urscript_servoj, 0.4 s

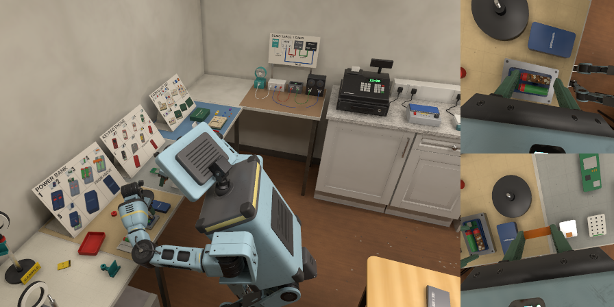R joints 119 59 -72 121 -102 98 70, 504 -284 955, 34 -7 -94, -18 -98 1, 51. L joints 111 1 -65 71 -98 92 -35, 544 -97 912, -6 -35 -94, -98 19 -1, 70. Torso joints 339. Camera -39 993 2084, 12 -81 -58, -99 -14 -1
servoj([2.0801, 1.0238, -1.2562, 2.1167, -1.7879, 1.7135, 1.2174]) # right
rq_move(136) # right
servoj([1.9288, 0.0114, -1.1421, 1.2346, -1.7042, 1.5994, -0.6050]) # left
rq_move(93) # left
set_torso([0.339])

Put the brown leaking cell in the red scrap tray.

rq_move(153) # right
servoj([1.8927, 0.0217, -1.1628, 1.2489, -1.7243, 1.5697, -0.6104]) # left
